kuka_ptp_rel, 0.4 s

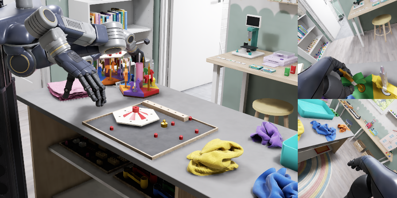R joints 3 106 62 109 -76 -112 -86, 297 -469 386, 2 0 -100, 94 -34 2, 96, tips 15 -12 123, 21 106 124, 4 106 125, -13 107 122, -28 104 102. L joints 71 56 -33 50 15 -64 34, 411 745 116, 16 -3 -99, -25 -97 -1, 12, tips 15 -33 125, 24 -61 125, 6 -60 126, -10 -43 56, -22 -41 51. Torso joints 576. Base. Camera 502 -1612 816, -2 94 -35, 100 3 2

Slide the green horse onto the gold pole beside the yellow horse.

R: PTP_REL {A1 0.07, A2 0.02, A3 0.03, A4 0.00, A5 0.00, A6 -0.02, A7 -0.06}
L: PTP_REL {A1 0.04, A2 -0.04, A3 0.00, A4 0.11, A5 0.00, A6 -0.05, A7 0.00}
L: GRIP(19.6)
L: SET_thumb({thumb_x 0.1, thumb_y 5.6, thumb_z 0.3})
L: SET_index({index_x 0.2, index_y -4.6, index_z -0.6})
L: SET_middle({middle_x 0.2, middle_y -4.3, middle_z 0.2})
